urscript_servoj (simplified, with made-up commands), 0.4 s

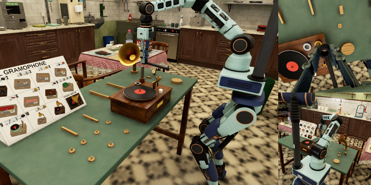R joints 10 50 66 81 -45 78 57, 527 255 235, 0 0 -100, -1 -100 0, 31. Torso joints 350. Base. Camera -4 1244 530, 45 -79 -42, -86 -50 3
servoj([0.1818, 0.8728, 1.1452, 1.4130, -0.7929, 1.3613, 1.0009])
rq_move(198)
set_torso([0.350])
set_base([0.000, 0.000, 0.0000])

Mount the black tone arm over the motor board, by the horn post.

servoj([0.1390, 0.9000, 1.1339, 1.3546, -0.7755, 1.4005, 0.9926])
rq_move(216)
